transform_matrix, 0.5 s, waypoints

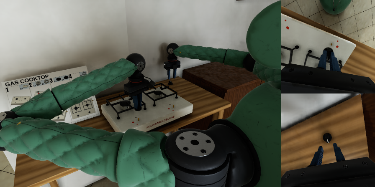R 957 -205 866, 0 0 -100, -3 -100 0, 34. L 566 202 949, 1 0 -100, -30 95 0, 11. Camera -139 432 1408, 83 -29 -47, -35 -93 -5
right matrix: 0.999 -0.034 0.001 0.957 -0.034 -0.999 0.001 -0.205 0.001 -0.001 -1.000 0.866; gripper: 0.034
left matrix: -0.955 -0.298 0.006 0.566 -0.298 0.955 -0.002 0.202 -0.006 -0.003 -1.000 0.949; gripper: 0.011

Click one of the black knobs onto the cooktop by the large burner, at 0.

right matrix: 0.999 -0.034 0.001 0.957 -0.034 -0.999 0.002 -0.204 0.001 -0.002 -1.000 0.866
left matrix: -0.988 -0.156 0.003 0.548 -0.156 0.988 -0.003 0.209 -0.003 -0.003 -1.000 0.917; gripper: 0.000
